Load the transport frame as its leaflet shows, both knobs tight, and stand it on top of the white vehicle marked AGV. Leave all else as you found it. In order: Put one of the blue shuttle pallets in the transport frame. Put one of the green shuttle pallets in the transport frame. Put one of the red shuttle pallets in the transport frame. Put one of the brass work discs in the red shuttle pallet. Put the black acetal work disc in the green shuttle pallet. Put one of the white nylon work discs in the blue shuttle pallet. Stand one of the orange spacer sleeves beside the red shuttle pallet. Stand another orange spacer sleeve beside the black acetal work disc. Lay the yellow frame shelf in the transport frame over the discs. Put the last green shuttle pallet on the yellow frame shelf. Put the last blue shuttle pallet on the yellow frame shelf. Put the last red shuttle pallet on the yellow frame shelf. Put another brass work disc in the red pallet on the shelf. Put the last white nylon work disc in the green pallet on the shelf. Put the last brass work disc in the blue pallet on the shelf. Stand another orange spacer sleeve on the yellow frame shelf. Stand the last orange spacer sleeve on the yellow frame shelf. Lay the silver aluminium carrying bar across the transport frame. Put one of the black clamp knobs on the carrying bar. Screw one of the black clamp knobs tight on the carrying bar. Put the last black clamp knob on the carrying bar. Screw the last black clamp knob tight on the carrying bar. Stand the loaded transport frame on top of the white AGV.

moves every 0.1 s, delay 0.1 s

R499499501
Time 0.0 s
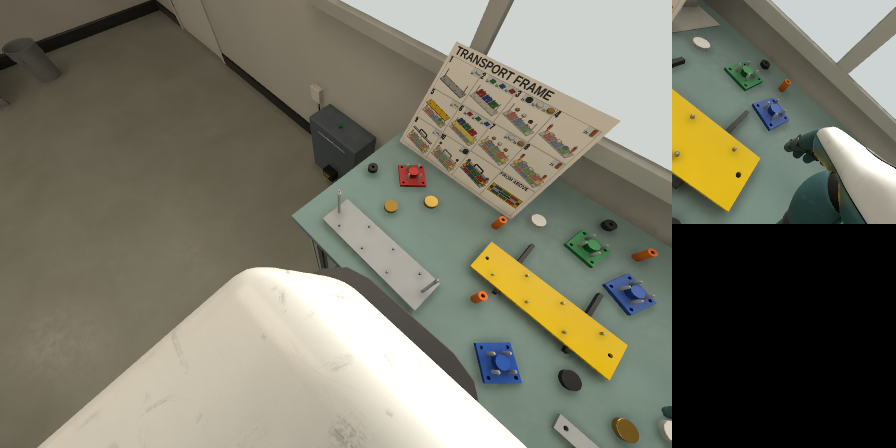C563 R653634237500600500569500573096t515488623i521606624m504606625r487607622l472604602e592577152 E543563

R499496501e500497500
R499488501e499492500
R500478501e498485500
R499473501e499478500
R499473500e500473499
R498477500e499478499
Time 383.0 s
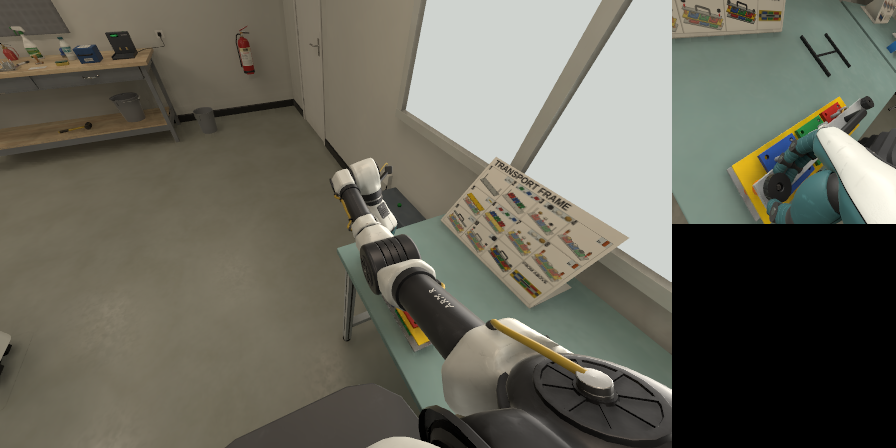C545 R535653389486598515570520432024t514527624i523567625m506566625r490543556l478542551e526597319 E478545

hold
R500497498t502509498i499495499m500496499
R500496499500497501500t500501500i500499500m500499500
R501496499500485501500t500498500i500502500m500502500
R501496499500471500500t500496500i500504500m500504500
R500497500500456500500t500495500i500506500m500507500r500499502l500499501
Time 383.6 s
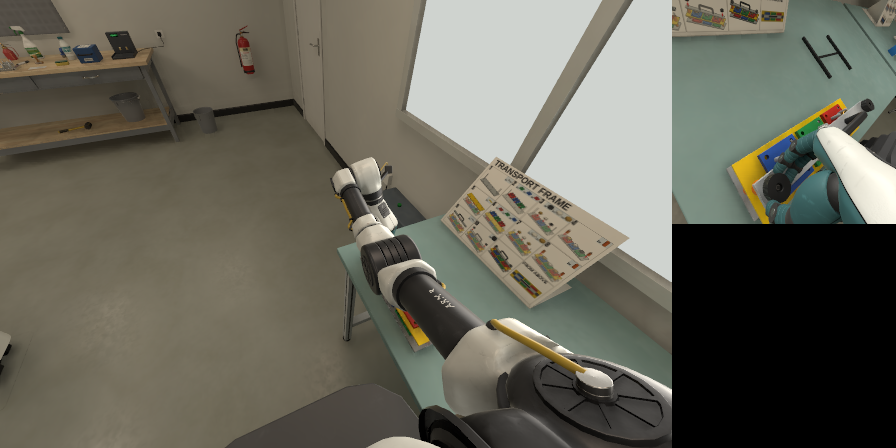C545 R535652389483598512579521442028t514525625i524568626m506567626r490543556l478542551e526601316 E478545

R500498500500446500500i500504500m500506500r500499504l500498504
R500499500500441500500m500503500r500498507l501497504
R500499500500438500500t501500500l501499505
R499498501500437500500r500499503
R499498501501437500500r500500502l500500503
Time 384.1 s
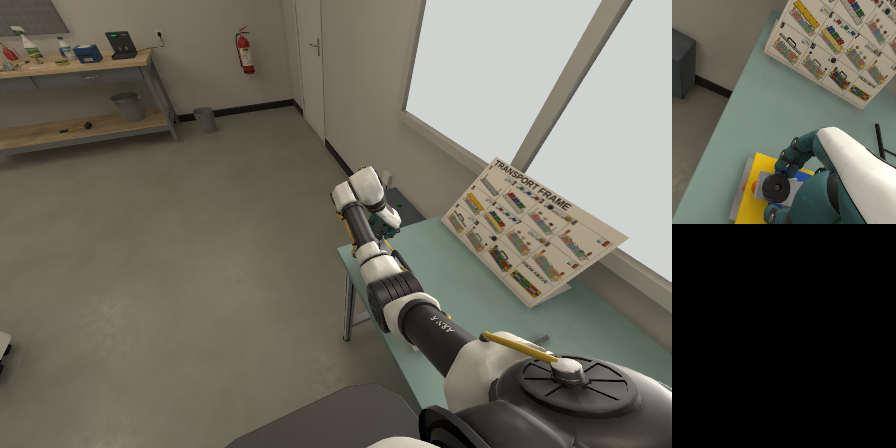C545 R535652389480598492592521533037t515521625i524572626m506573626r490541562l479539556e532616304 E478545

R498499501501438500500r500500502
R498499500500438500500l500500502
R497498500500437500500r500500502
R497498499500437501500
R497498499500439501500
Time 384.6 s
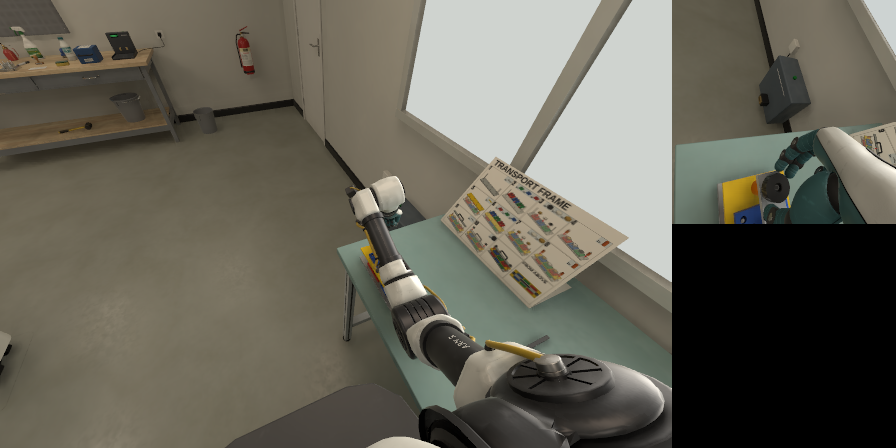C545 R535652390498598479512521597037t515521625i524572626m506573626r490540565l478539559e546620299 E478545

R497498499500440501500
R496498498500442501500
R497498497499443501500
R498498497499443501500
R498498497499444501500
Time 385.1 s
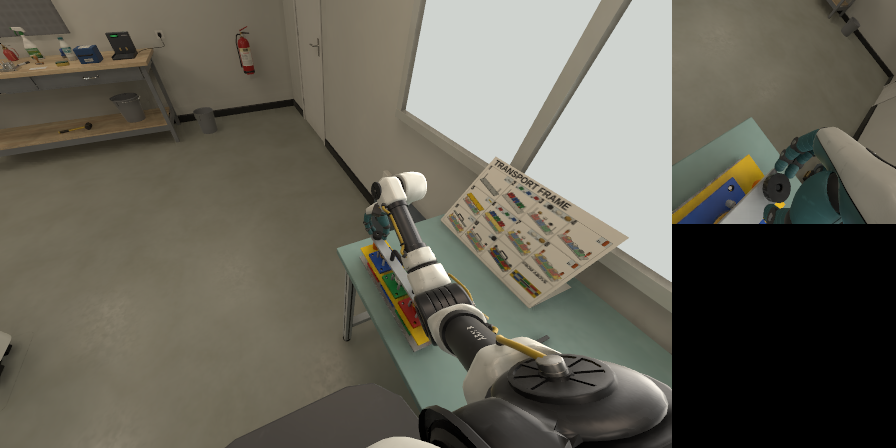C545 R534652390517598487423522560037t515521625i524572626m506573626r490541566l478539559e552613307 E478545

R498498497500443501500
R498497497500444501500
R499497497500447500500
R499499496500454500500
R499500496500462500500
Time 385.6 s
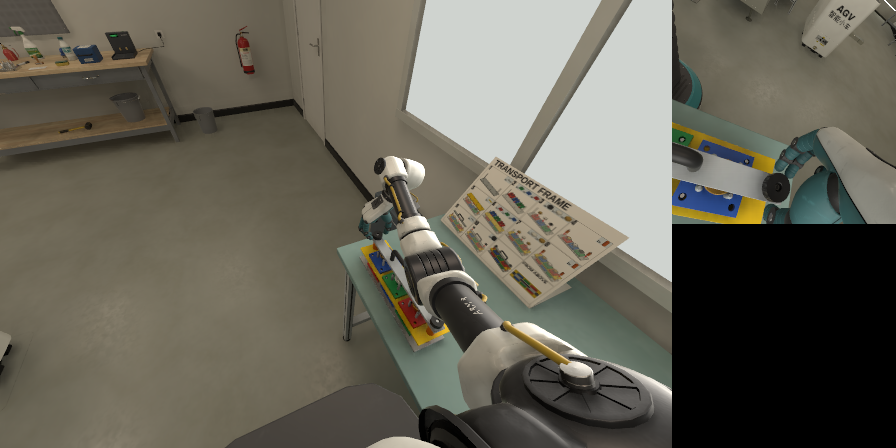C545 R534652389520598506407521471037t515521625i524572626m506573626r490541566l478539559e543599319 E478545

R500499497500478500500
hold
R500498498500499500500
R500498498
Rt500502500i500498500m500498500
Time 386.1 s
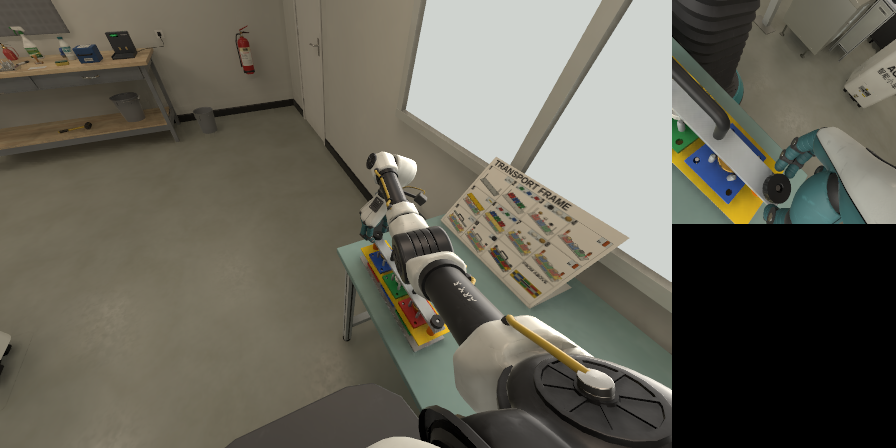C545 R534653389517598511418520447037t515521625i524572626m506573626r490541566l478539559e540594322 E478545

Rt500506500i500494500m500494500
hold
Rt500505500i500494500m500494500
Rt500506499i500497499m500497499
Rt501513496i499494498m500495497r500500498l501500498
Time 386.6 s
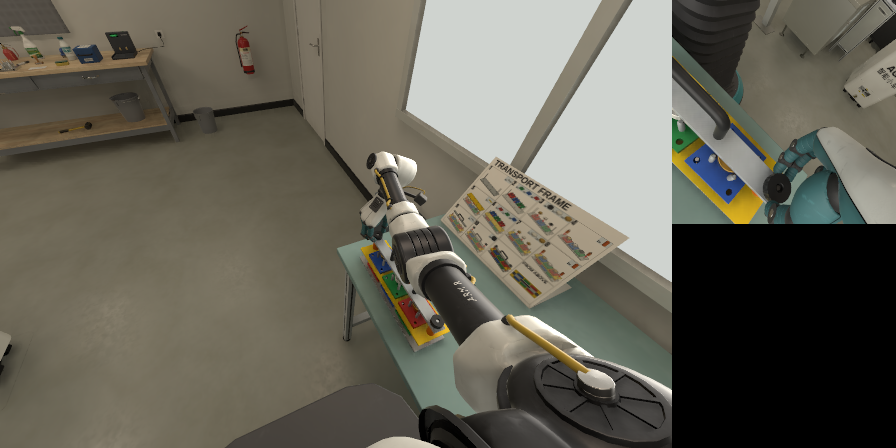C545 R534653389517598511418520447027t515525625i524567626m506567626r490541566l478539559e540594322 E478545

Rt501519494i499491497m500492496r500500497
R499498499500509500500l501501497
R499498499500523500500t501520494i499490497m499491497r500500497
R499498500501537499500t502521494i498489497m499490497r500500497l500500498
R499498500501547499500l500500498
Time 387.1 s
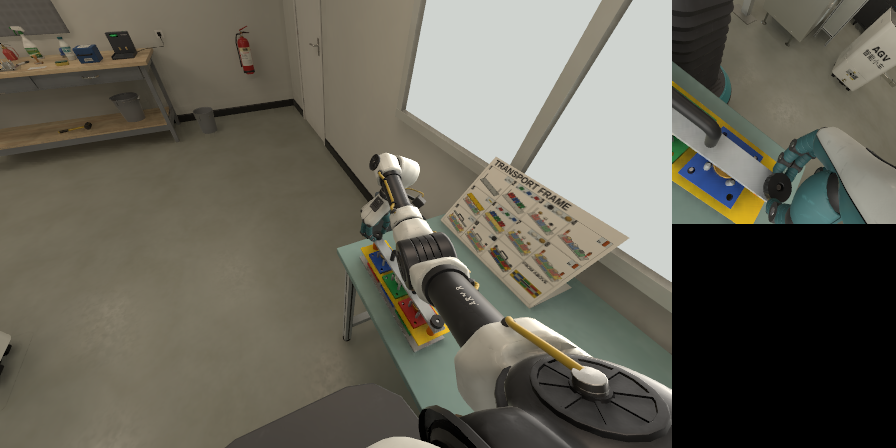C545 R534653389520598505406521473025t515527624i524566625m506566625r490541561l479540556e544600318 E478545

R500498500501553500500t502522493r500500497l500500498
R500498501500555500500t502521493l500501498
R501498501500557500500
R501498501500557500500r499501498l500501498
R501498500501558500500t502520494
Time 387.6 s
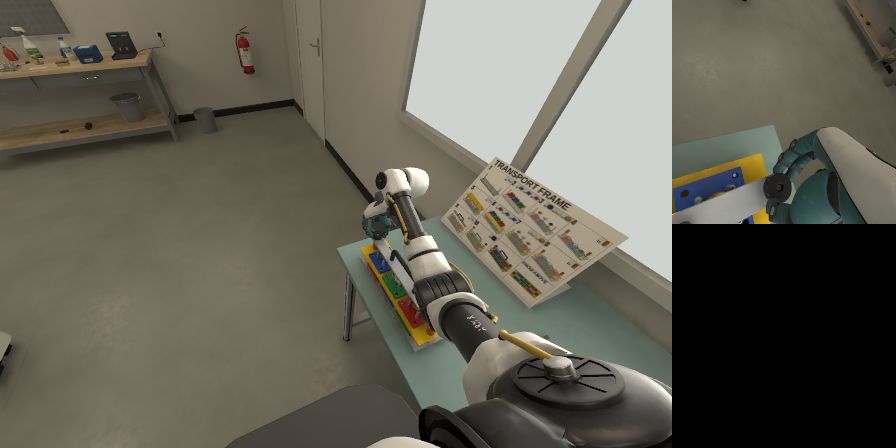C545 R535653390516598487424521561024t515527624i524566625m506566625r490541558l479541553e553614306 E478545

R501498500500558500500
R502498499500559500500t502519495i498490498m500491497r500501499l500501499
R502498499500560499500t502521493i498489497
R502498498500561499500
R502498498500562499500t502520494r500501499
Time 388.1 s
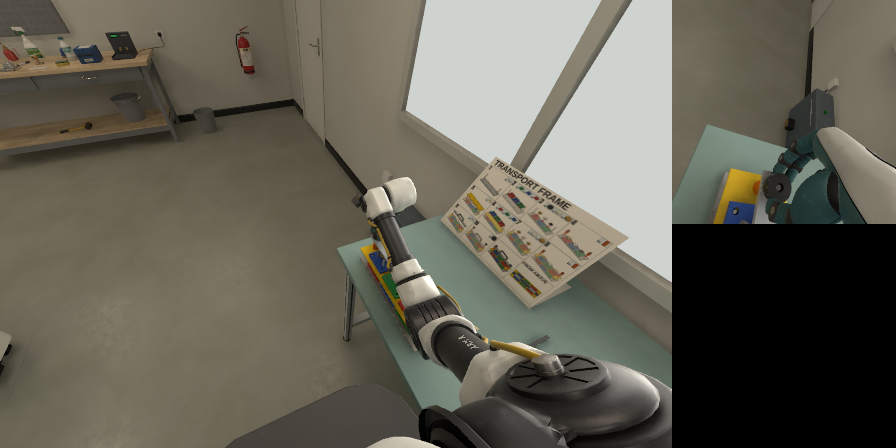C545 R535653390496598480515521597024t515527624i524566625m506566625r490542557l478542551e545621299 E478545

R501498497499562499500
R501498497499562499500t501519494i499490497
R501498496500563500500t501518495
R500498496500562500500m500492497
R500498496500562500500t502518495i498491498
